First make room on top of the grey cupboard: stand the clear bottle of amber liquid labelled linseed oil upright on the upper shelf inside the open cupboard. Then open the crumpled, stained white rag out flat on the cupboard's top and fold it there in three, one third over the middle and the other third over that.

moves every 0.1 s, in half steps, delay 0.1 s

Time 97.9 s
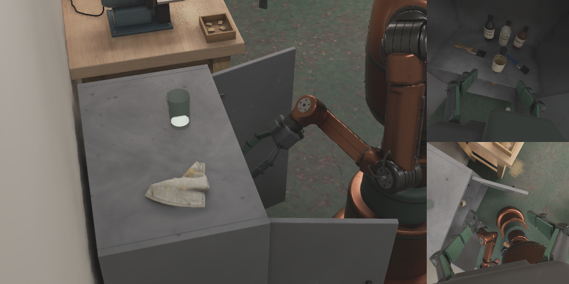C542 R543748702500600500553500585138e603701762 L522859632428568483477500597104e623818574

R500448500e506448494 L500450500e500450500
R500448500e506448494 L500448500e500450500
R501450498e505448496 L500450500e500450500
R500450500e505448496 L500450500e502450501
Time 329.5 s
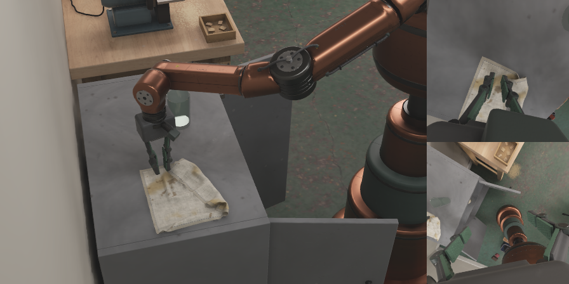C542 R543713702500600500553500585138e606665759 L457811576502600501591498542020e544727568

L500512500
L501510498500502500500
L501508498
hold
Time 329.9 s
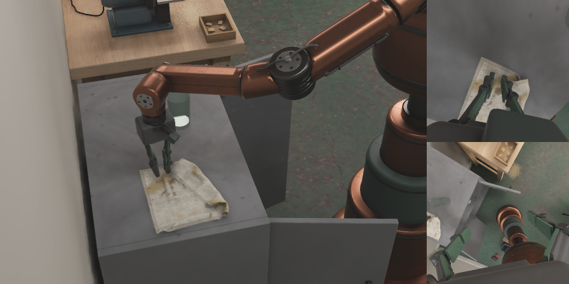C542 R543713702500600500553500585138e606665759 L457813576502600501591498541020e544728569

L502500501
hold
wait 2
L502500501
L502504501
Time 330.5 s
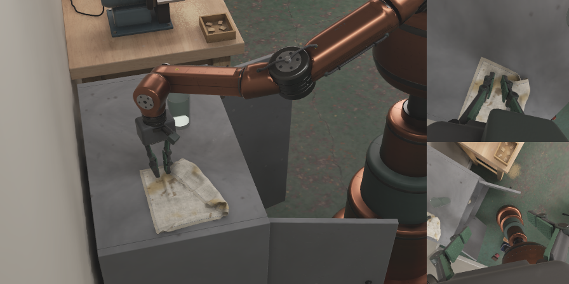C542 R543713702500600500553500585138e606665759 L457813576502600501591498541020e544728569

L502506501
L502506501
L500504500
L502506501
